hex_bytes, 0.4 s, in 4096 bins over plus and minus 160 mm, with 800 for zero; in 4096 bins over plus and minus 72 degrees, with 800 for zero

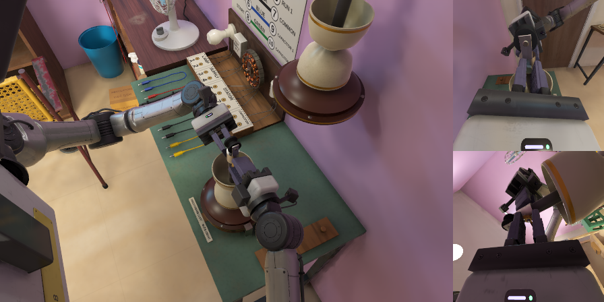R 19 594 364, -43 7 90, -29 93 -21, 16. L -8 593 417, 43 1 -90, -87 28 -41, 12. Base. Camera 866, -1 83 56, 100 2 0

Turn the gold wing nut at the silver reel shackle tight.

7FF8047FD7FA804CE2D567FD7FD7FD8057FDC14FFF800800800
